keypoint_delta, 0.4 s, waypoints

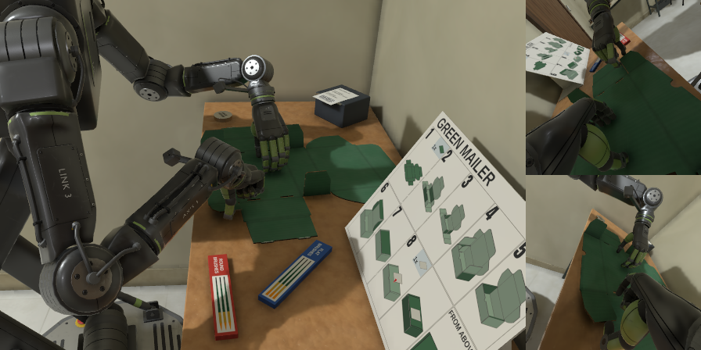R -43 598 847, 4 99 11, 31 -12 94, 31, tips 16 15 107, 16 78 108, 6 43 74, -10 40 66, -22 39 60. L 12 604 1051, 1 100 0, -28 0 96, 61, tips 15 -8 124, 21 -84 125, 4 -83 125, -12 -85 122, -28 -87 109. Base. Camera 1422, 1 52 85, 100 -2 0

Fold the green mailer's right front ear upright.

R497475521501499505499500496t502502498i500500500m500500500r500500500l500499499 L499509501495500505498501497t502500500i500499500m499496501r500500499l500500500
